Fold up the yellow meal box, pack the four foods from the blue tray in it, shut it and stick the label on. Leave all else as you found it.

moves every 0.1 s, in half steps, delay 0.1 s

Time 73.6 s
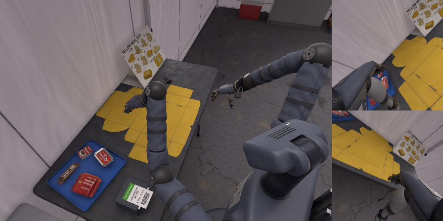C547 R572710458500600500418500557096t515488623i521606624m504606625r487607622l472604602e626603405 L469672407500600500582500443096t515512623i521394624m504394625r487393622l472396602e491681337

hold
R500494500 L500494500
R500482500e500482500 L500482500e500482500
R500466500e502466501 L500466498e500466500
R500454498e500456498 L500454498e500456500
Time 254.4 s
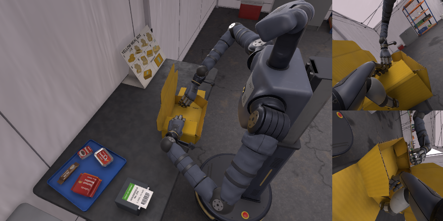C547 R523737488445583510489504401043t515518624i521575626m504576626r488575622l472578609e599652552 L514726426514587548476550417085t515503624i521403625m504403625r488403622l472404606e548703323

R503468505
R502462508
R508462506497506497500
R516466506494512491500
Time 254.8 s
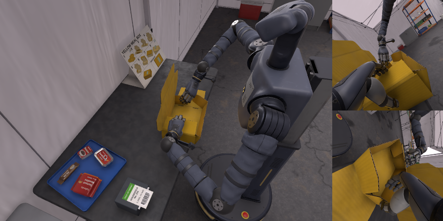C547 R524729489446584510488504401043t515518624i521575626m504576626r488575622l472578609e604648553 L514726426514587548476550417085t515503624i521403625m504403625r488403622l472404606e548703323

R530468503491516490500
R541468498489520488500
R549472496489520488500 Lm501510500
R552478495491520488500
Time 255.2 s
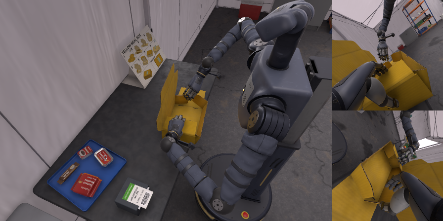C547 R531723489453588510476498403042t515518624i521575626m504576626r488575622l472578609e611646553 L514726426514587548476550417085t515503624i521403625m504403625r488403622l472404606e548703323

R550488496490520486500
R546496495488520486500
R542508496489520488500
R538520497491520488500 Lm500511500
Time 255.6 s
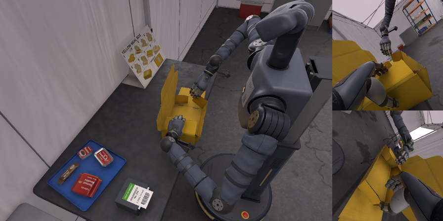C547 R543721488463593509461494408042t515518624i521575626m504576626r488575622l472578609e621643553 L514726426514587548476550417085t515503624i521403625m504403625r488403622l472404606e548703323

R526526498491518488500 Lm500511501
R516530498491516488500
R504536501494510493500
R494538501
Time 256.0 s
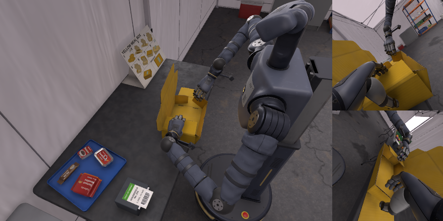C547 R548727487472596507449491415042t515518624i521575626m504576626r488575622l472578609e623643552 L514726426514587548476550417085t515503624i521403625m504403625r488403622l472404606e548703323

R492534500
R490528502
R492514502500500500500
hold
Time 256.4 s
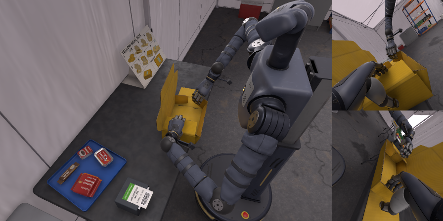C547 R546734488472596507448491415042t515518624i521575626m504576626r488575622l472578609e618646553 L514726426514587548476550417085t515503624i521403625m504403625r488403622l472404606e548703323

R500500500
hold
Rt500505500i500495500m500495500r500496500l500494500
Ri500494500r500495500
Rt499505500i500494500m500494500r500495500l500494500
Rt499504500i500494500m500494500r500495500l500494500 Lm500511500
